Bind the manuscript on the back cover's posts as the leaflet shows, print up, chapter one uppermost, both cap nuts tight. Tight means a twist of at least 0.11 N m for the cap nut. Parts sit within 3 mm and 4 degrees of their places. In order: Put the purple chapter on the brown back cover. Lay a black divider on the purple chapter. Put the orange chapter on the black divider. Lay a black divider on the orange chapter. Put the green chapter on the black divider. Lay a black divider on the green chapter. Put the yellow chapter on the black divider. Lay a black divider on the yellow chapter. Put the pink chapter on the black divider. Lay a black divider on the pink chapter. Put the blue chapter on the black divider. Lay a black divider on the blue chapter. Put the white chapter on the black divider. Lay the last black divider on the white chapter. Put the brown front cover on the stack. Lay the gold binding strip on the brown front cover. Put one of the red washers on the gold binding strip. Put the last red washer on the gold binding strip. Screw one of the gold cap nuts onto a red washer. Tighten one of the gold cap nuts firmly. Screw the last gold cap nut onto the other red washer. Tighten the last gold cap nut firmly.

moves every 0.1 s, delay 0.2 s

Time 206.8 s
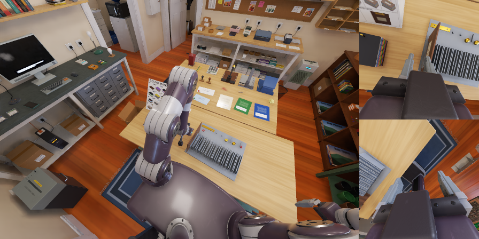C553 R631652242500600500540500408094e590539237 L517676360525585547588501453030e503561339 E533554

Re497499499 L506501489498505501500e500493487
L502502497
hold
hold
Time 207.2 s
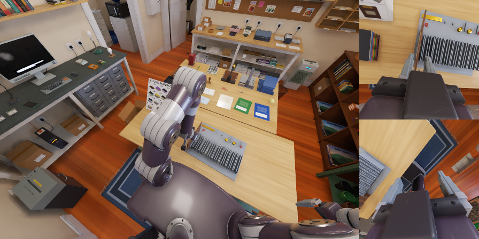C553 R631651242500600500540500408094e591538237 L522674352526587542584501446030e508556329 E533554

hold
hold
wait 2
L498501500
hold
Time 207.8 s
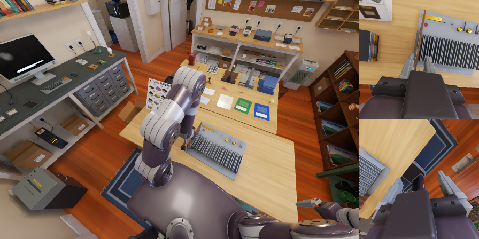C553 R631651242500600500540500408094e591538237 L522674352526587542584501446030e508556329 E533554

hold
hold
L508518514500500499487
L517534528
L518538531
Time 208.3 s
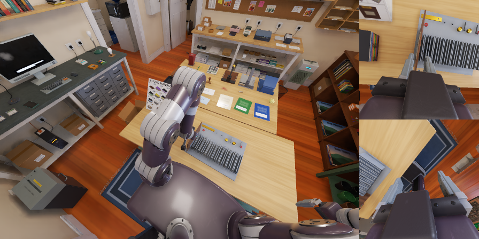C553 R631651242500600500540500408094e591538237 L522674352526587542584501446030e508556329 E533554

L515533526
L509522515
L503510505501500500483
hold
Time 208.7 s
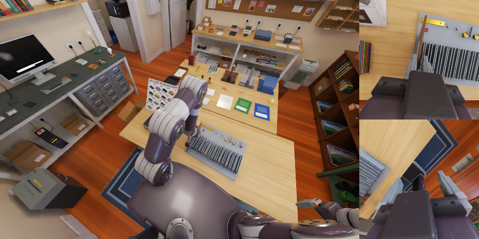C554 R631651242500600500540500408094e590538237 L528687363527587542584500446017e513571338 E533554

hold
hold
hold
L499502500
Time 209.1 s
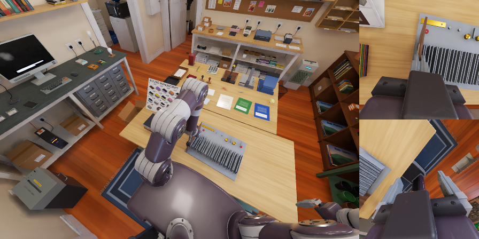C553 R631651242500600500540500408094e591538237 L530690366527587542584501446004e514573340 E533554

hold
hold
L499489500
L498475501
L494466508501498499500
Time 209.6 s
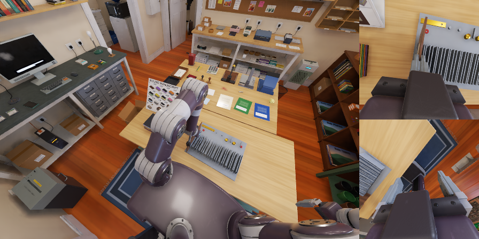C553 R631651242500600500540500408094e591538237 L530691366527587542584501446004e514573339 E533554

L489466518503497498500
L478483535507501500500
L470504547513507501500
L472512543517519499500
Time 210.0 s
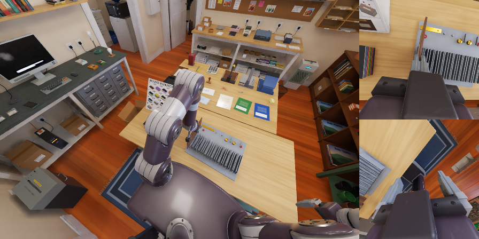C553 R631651242500600500540500408094e590538237 L528677369529586543585498447004e507561336 E533554

L478511532521529499500
L483507517523532497500
L485502503524532494500
L487495495526530491500
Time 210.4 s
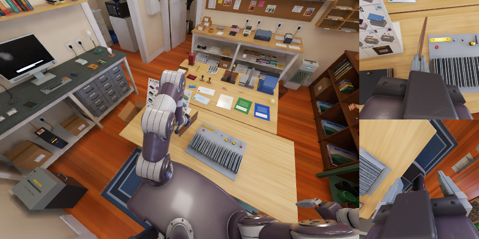C554 R631651242500600500540500408094e591538236 L517680386542574553568514428004e492570347 E533554

L487489492529527488500
L484483491531524488500
L479480491532521488500
L474479489534519488500
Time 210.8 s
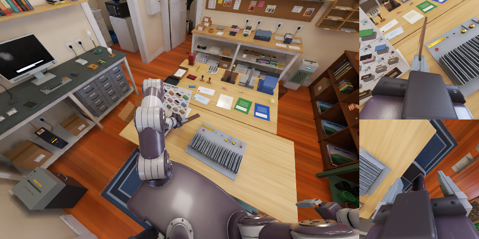C554 R631651242500600500540500408094e591538237 L512678386573545551534541415004e470585354 E533554

L468480487536518489500
L460484484537516491500
L453492483536513493500
L448506492529506497500
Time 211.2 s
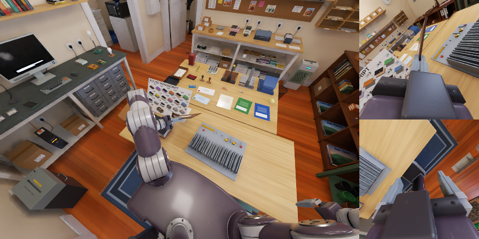C554 R631651242500600500540500408094e591538237 L501669382591509540520575437004e451598352 E533554

L445518504522499502500
L446526511517494505500
L447531514513490507500
L448533512510488509500
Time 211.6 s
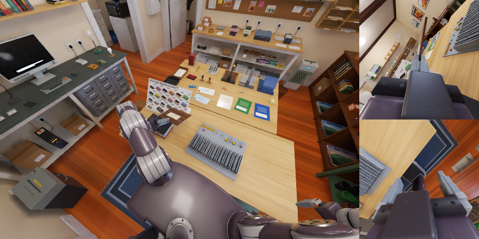C554 R631651242500600500540500408094e591538237 L479671379595491529517595474004e435612346 E533554

L450533509509488509500
L458531505508490508500
L469527502507492507500
L482519500505495505500
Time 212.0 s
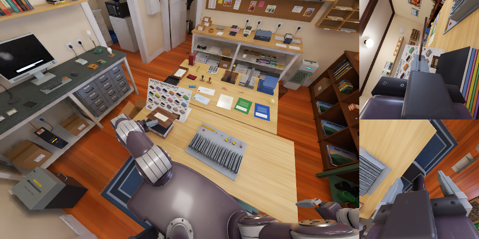C554 R631651242500600500540500408094e591538237 L456684384591496541508599492004e426628337 E533554

L492512500502497503500
L498506500
hold
hold
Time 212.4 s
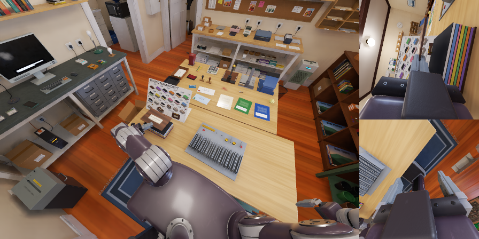C554 R631651242500600500540500408094e591538237 L446693384588500548501600500004e424637332 E533554

L500501499
L500501499501500500500
hold
hold
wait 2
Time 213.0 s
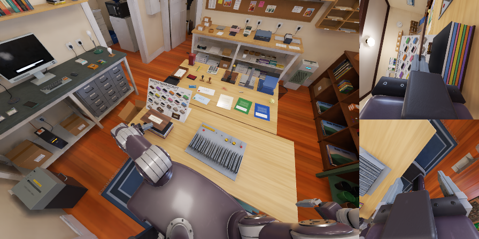C554 R631651242500600500540500408094e591538237 L446693384587500549500600500004e424637332 E533554

L501501500
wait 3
L503507497
L505514494
L504516496
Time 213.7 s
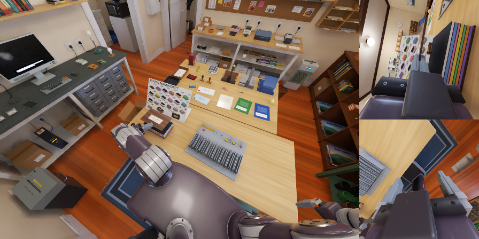C554 R631651242500600500540500408094e591538237 L446693384587500549500600500004e424638332 E533554

L502516498
L501513500
L500511500
L499510500
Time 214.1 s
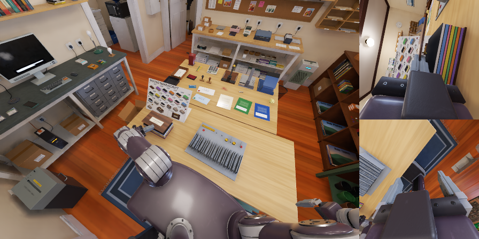C554 R631651242500600500540500408094e591538237 L448699383587500549500600500004e426644330 E533554

L500510500
hold
L500504499
hold
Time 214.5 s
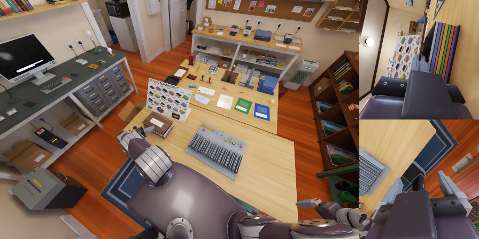C554 R631651242500600500540500408094e591538237 L448703383587499549501600501004e428650328 E533554

hold
hold
hold
L500499500496500502500
L500497500492500505500
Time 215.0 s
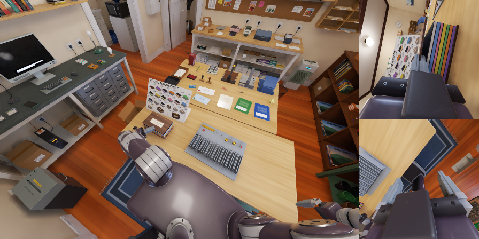C554 R631651242500600500540500408094e591538237 L448704383587500549500600500004e428651328 E533554

L500496500493501505500
L500498500496501503514
L500500500498500501511
hold
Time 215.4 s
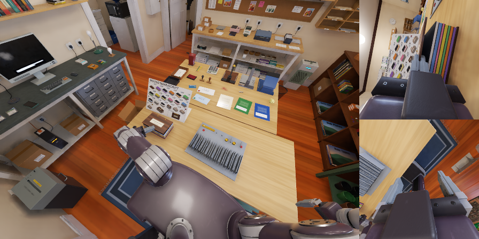C554 R631651242500600500540500408094e591538237 L448703383587508549495600492004e425642331 E533554

hold
hold
hold
hold
hold
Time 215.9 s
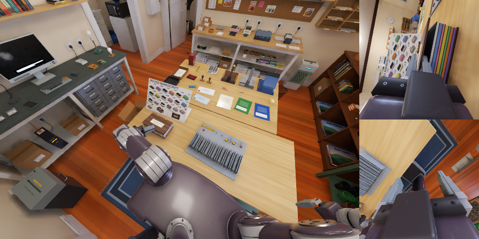C554 R631651242500600500540500408094e591538237 L448703383587510549494599490015e425640331 E533554

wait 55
L495500491
L490500482
L489500480500501501500
L490499484500501501519
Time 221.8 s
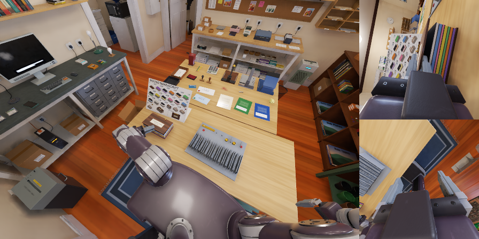C554 R631651242500600500540500408094e591538237 L447703382587510549494599490015e424640330 E533554

L494498490500500499500
L500494496499501498500
L506482500498501498500
L511471504496499499500
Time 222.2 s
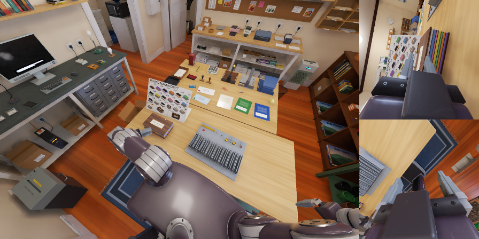C553 R631651242500600500540500408094e591538237 L443702375587510549494599490034e421638327 E533554

L509472521490487504500
L502480537485474510500
L486494539483467514500
L468505533483464515500
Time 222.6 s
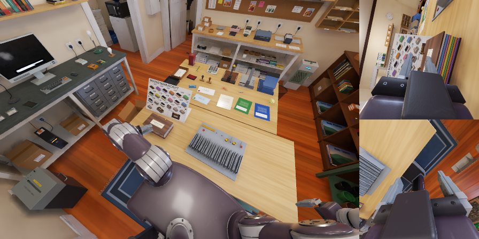C554 R631651242500600500540500408094e592538237 L446692379582515555495598481034e420622331 E533554

L451512525482462514500
L441515516480462513500
L436514505479463511500e510470505
Re499496499 L435512495479462509500e509473506
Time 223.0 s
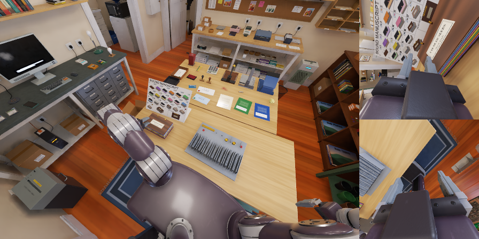C554 R631651242500600500540500408094e591538237 L433692394539545580494588453034e425601334 E533554

L439509486480461506500
L445507479480460501500
L457504476482460496500
L472503476484463492500
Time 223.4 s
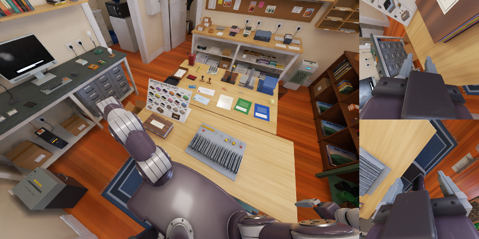C554 R631652242500600500540500408094e592539237 L406698393489571570518571431034e428593336 E533554

L489501485488476493500
L502500494492491495500
L505500498494498496500
L505500498494500496500
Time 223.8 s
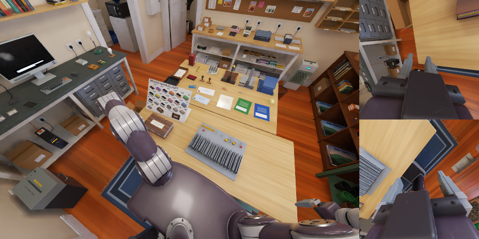C554 R631652242500600500540500408094e592539237 L393699384469585543555553436034e432588338 E533554

L505500499494500496500
Re496498500 L506500498494500496500e497489508
Re495498500 L504499499494499496500e494487512
L504500498494499496500
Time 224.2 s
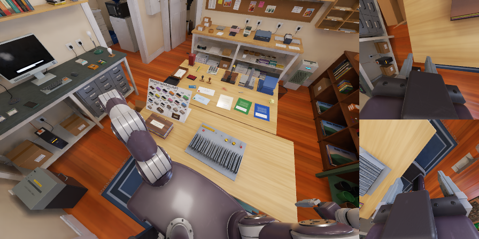C554 R631652242500600500540500408094e592539237 L395698383474591533561542433034e433587339 E533554

L514498495490503493500
L526491493483508487500
L530483496482509486500
L526477500485509490500
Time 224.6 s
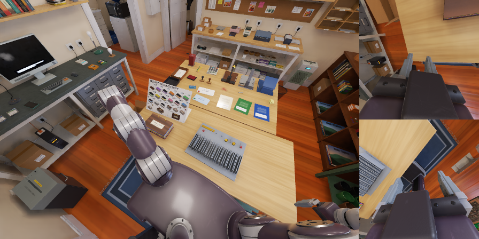C554 R631653242500600500540500408094e592540237 L399698382482596522563528428034e432584343 E533554

L519481503490507493500
L511490504
L505496503499502499500
hold
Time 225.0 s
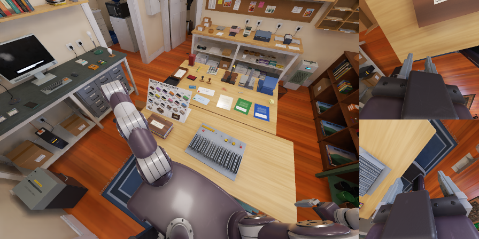C554 R631653242500600500540500408094e591540237 L409690382499600501556502417034e436580346 E533554

hold
hold
hold
B500500499
B498501492
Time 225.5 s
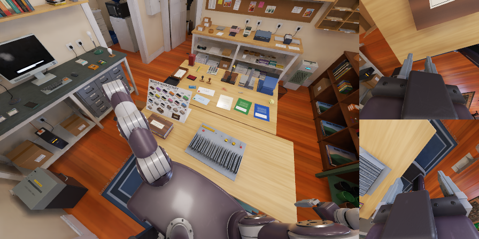C554 R631653242500600500540500408094e592540237 L411689383500600500554500416034e437580346 E533554

B496502479
L500500499 B493503465
B490504453
B488505443
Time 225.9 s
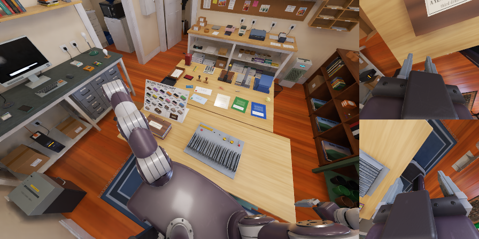C554 R631653242500600500540500408094e592540238 L411689382500600500555500416034e435580345 E533554

B487506435
B486507431
B485507427
B486507428
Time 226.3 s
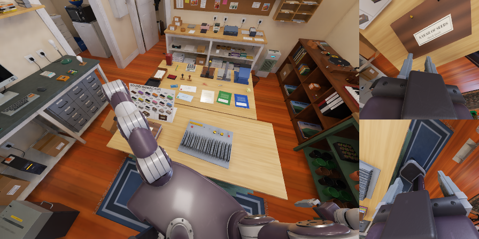C553 R631653242500600500540500408094e591540237 L411689383500600500555500416034e437580346 E533554

B486507432
B487506438
B490505448
B492504459
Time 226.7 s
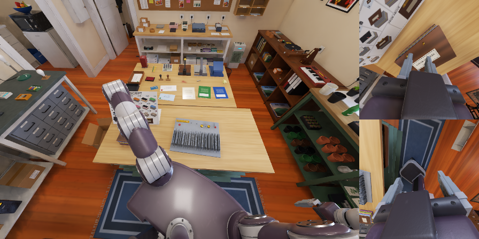C554 R631653242500600500540500408094e592540239 L411689383500600500555500416034e435580345 E533554

B494503471
B497501485
B499501492
B499501486
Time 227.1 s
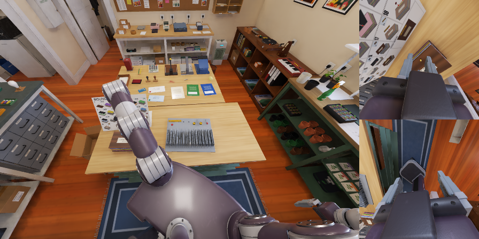C553 R631653242500600500540500408094e592540237 L411689383500600500555500416034e437580346 E533554

B497503473
B496505460
B495506449
B494507439
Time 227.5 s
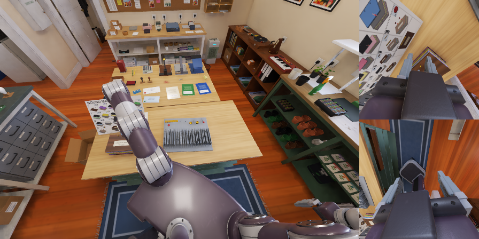C554 R631653242500600500540500408094e591540237 L411689383500600500555500416034e437580346 E533554

B493508431
B493508428
B493508427
B493508429
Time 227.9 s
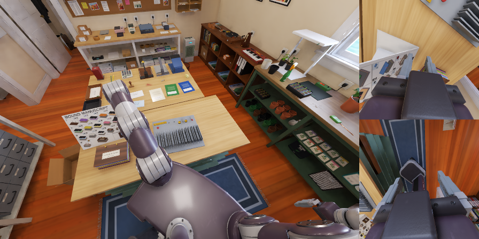C554 R631653242500600500540500408094e592540239 L411689383500600500555500416034e435580344 E533554

B493508434
B494507442
B495506451
B496505462
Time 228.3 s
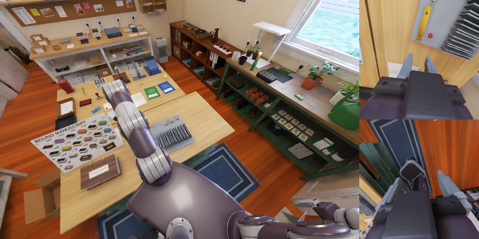C554 R631653242500600500540500408094e592540239 L411689383500600500555500416034e435580345 E533554

B498503475
B499501489
hold
hold
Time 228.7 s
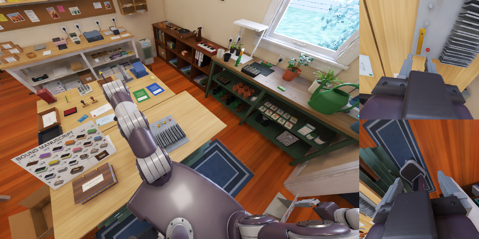C554 R631653242500600500540500408094e592540237 L411689383500600500555500416034e437580346 E533554

hold
hold
E507499
E528499
E560500
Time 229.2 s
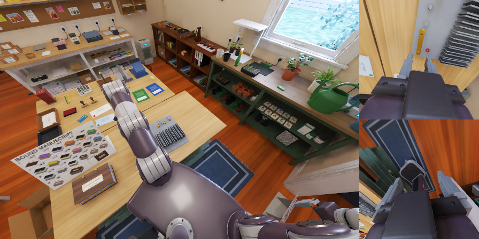C554 R631653242500600500540500408094e592540237 L411689383500600500555500416034e437580346 E533554

E593500
E616500
E625499
E617499
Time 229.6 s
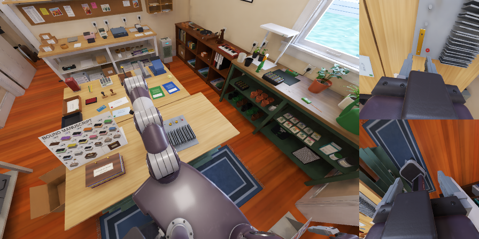C553 R630653215500600500520500402094e590540218 L444689398500600500536500407034e462580357 E545554

E593499
E559500
hold
hold
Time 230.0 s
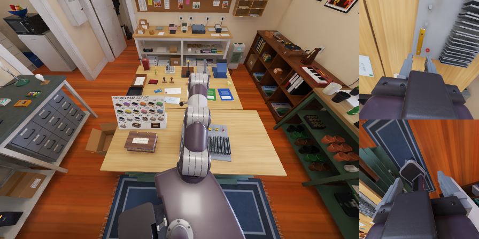C553 R608653159500600500474500404094e574540179 L524689406500600500490500400034e521580361 E572553

hold
hold
hold
hold
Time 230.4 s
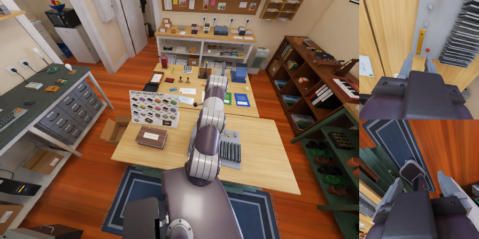C553 R596653144500600500460500408094e565540169 L549689401500600500476500403034e540580357 E580553

L499509499
L500521498
L500535498
L500545499
L499544500500500500500
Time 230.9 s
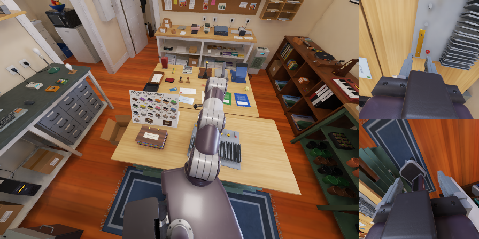C553 R596653144500600500460500408094e565540169 L550695401500600500476500403034e541583358 E580553

L499535499
L499522499
L500512499
hold
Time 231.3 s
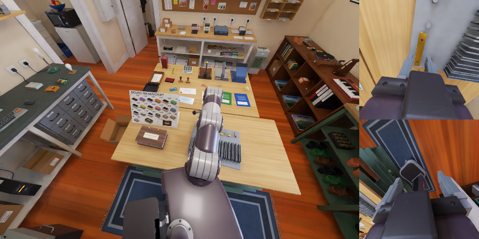C553 R596653144500600500460500408094e565540169 L549712400500600499475499403034e541599361 E580553

hold
hold
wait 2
L499511498
L499521497
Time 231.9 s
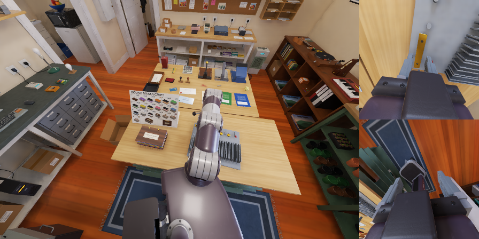C553 R596653144500600500460500408094e565540169 L550714401500600500475500403034e541601361 E580553

L499521498
L499517499
L499510499
hold
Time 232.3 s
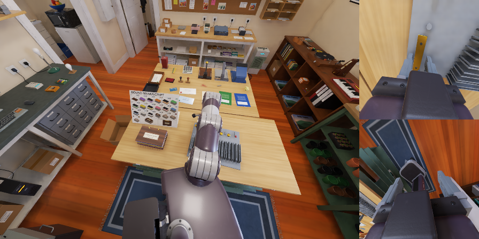C553 R596653144500600500460500408094e565540169 L549721400500600500475500403034e541607362 E580553

hold
hold
hold
L500502500
L500504500
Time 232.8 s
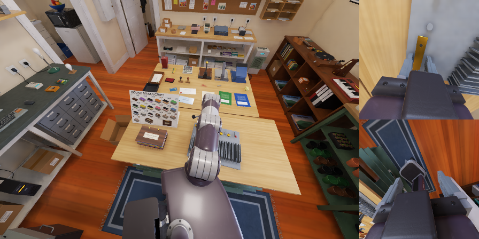C553 R596653144500600500460500408094e565540169 L549723400500600500475500403034e541609362 E580553

L500505500
L500506499
L500500499
hold
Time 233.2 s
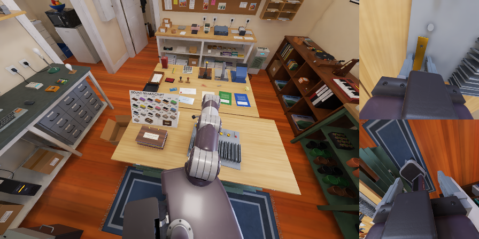C553 R596653144500600500460500408094e565540169 L549724400500600500476500403034e542611362 E580553

hold
hold
hold
hold
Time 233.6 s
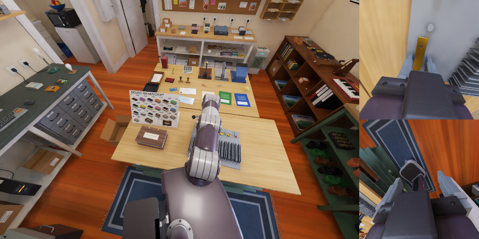C553 R596653144500600500460500408094e565540169 L549724400500600500475500403034e541610361 E580553

L500501499500499500466
hold
L500500500
hold
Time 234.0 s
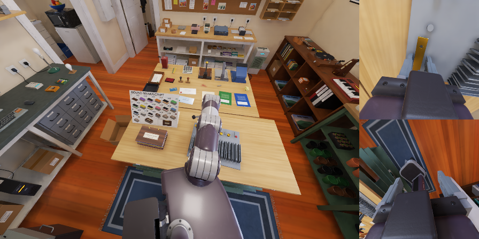C553 R596653144500600500460500408094e565540169 L550724400500600500476500403034e542610362 E580553

hold
hold
hold
hold
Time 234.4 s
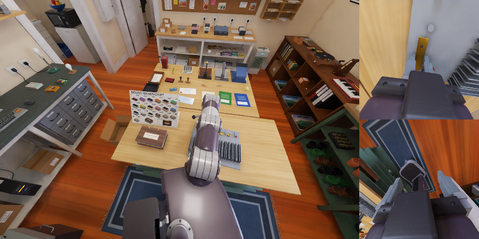C553 R596653144500600500460500408094e565540169 L550724400500600500476500403021e542610362 E580553

L500496499
L499490499
L495479498500498500500
L489468496500493500500
L475463493500477500500
